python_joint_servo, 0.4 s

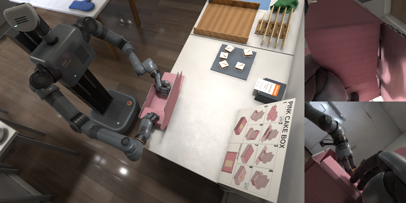R joints 45 24 -2 59 99 -91 -87, 653 -120 883, 14 62 -77, -16 78 60, 36, tips 17 21 124, 26 75 124, 6 72 125, -14 68 121. L joints 16 29 -30 104 21 -28 -61, 672 110 852, 92 11 -38, -13 99 -3, 0, tips 15 -35 108, 24 -49 108, 6 -45 63, -14 -43 57. Torso joints 582. Base. Camera 923 -342 1768, -33 33 -89, 89 43 -17
right.servo_j([0.793, 0.425, -0.035, 1.034, 1.736, -1.582, -1.524])
right.gripper.move(0.036)
right.move_thumb(0.017, 0.021, 0.124)
right.move_index(0.026, 0.075, 0.124)
right.move_middle(0.006, 0.072, 0.125)
right.move_ring(-0.014, 0.068, 0.121)
left.servo_j([0.278, 0.510, -0.529, 1.820, 0.364, -0.497, -1.072])
left.gripper.move(0.000)
left.move_thumb(0.015, -0.035, 0.108)
left.move_index(0.024, -0.049, 0.108)
left.move_middle(0.006, -0.045, 0.063)
left.move_ring(-0.014, -0.043, 0.057)
torso.move(0.582)
base.move(0.000, 0.000, 0.000)

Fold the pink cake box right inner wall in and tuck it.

right.servo_j([0.746, 0.454, -0.152, 1.258, 1.555, -1.471, -1.382])
right.gripper.move(0.034)
right.move_thumb(0.016, 0.023, 0.123)
right.move_ring(-0.015, 0.069, 0.121)
left.servo_j([0.258, 0.498, -0.534, 1.795, 0.332, -0.446, -1.095])
left.move_thumb(0.021, -0.057, 0.093)
left.move_index(0.023, -0.030, 0.092)
torso.move(0.581)
